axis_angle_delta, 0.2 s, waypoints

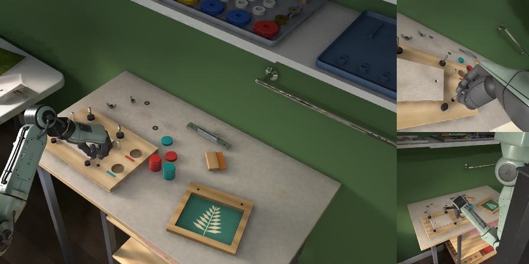R 434 137 79, 7 -2 -100, 96 -27 7, 0, tips 20 46 148, 31 63 149, 8 67 150, -14 49 71. Base. Camera 19 -813 1148, 48 54 -69, 77 -63 5

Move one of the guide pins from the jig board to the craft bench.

position: 0.4 0.1 0.9; thumb: 0.0 0.7 -0.2; index: -0.1 -0.3 -0.1; middle: -0.1 -0.5 -0.3; ring: 0.0 0.0 -0.2
base: 0.0 0.0 0.0
